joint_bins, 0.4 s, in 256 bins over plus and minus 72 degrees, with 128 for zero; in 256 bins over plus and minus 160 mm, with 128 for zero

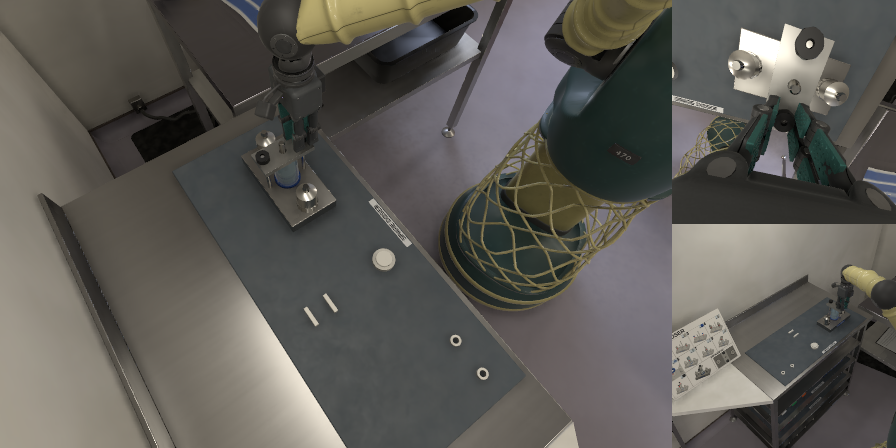R joints 142 -11 -49 100 39 -65 138, 672 -514 156, 0 0 -100, -26 -97 0, 23. Torso joints 525. Camera 995 -165 755, -34 -26 -90, -64 76 2

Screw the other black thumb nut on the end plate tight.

128 128 128 128 128 128 129 75 128
